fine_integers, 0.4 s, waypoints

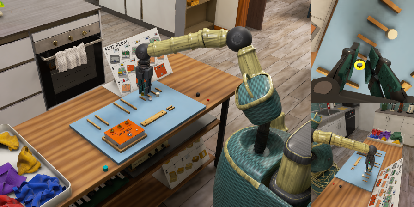R 794 -48 72, 0 0 -100, -96 -28 0, 23. Base. Camera -418 999 1080, 60 -56 -57, -68 -73 0
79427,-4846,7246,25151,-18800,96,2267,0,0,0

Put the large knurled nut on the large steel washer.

73497,1903,8409,30721,-6747,-11,27,0,7,-5
